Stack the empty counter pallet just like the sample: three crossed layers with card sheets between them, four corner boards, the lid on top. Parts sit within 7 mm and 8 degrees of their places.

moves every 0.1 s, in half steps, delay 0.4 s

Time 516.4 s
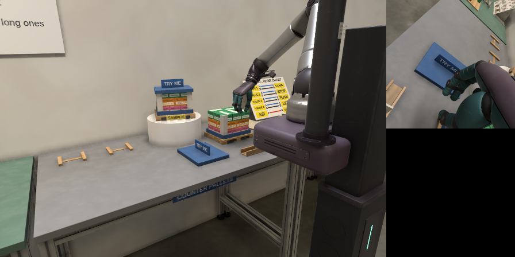C517 R562560533499600500414499450022t515528624i524565625m506566625r490541566l479540559e619456489

R533526472
R527524476
R523520481
R517518483
R511512487
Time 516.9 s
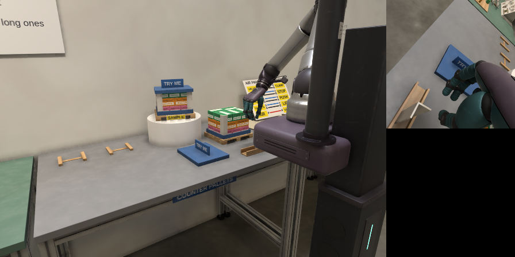C517 R571567524500600500414500449022t515528624i524565625m506566625r490541566l479540559e623455485

hold
hold
hold
hold
hold
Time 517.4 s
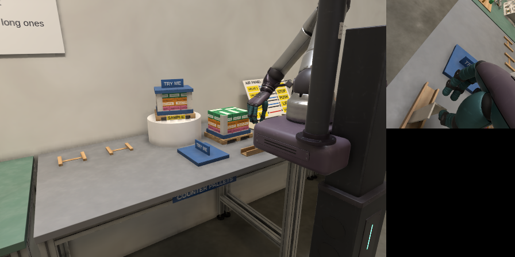C517 R574570521500600500414500449022t515528624i524565625m506566625r490541566l479540559e625456485

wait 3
R499504497
R499510497
R497516497
R498518499
R498518499
R500516500
R501516498
R501514496
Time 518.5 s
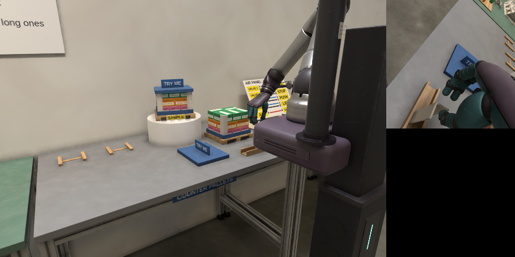C517 R574572521500600500414500449022t515528624i524565625m506566625r490541566l479540559e626457486

hold
hold
hold
hold
Rt500505500i500496500m500496500
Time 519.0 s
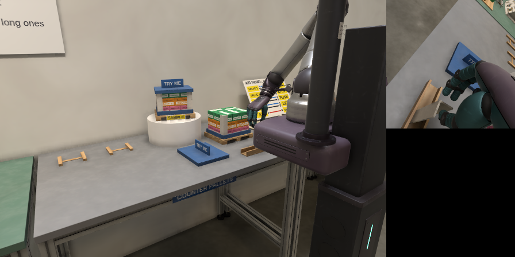C517 R574575522500600500414500449022t515528624i524565625m506566625r490541566l479540559e626459488

hold
Ri500496500m500496500
Rt500504500i500496500m500496500
Rt500504500i500496500m500496500
Rt500504500i500496500m500496500
Rt500504500i500496500m500496500
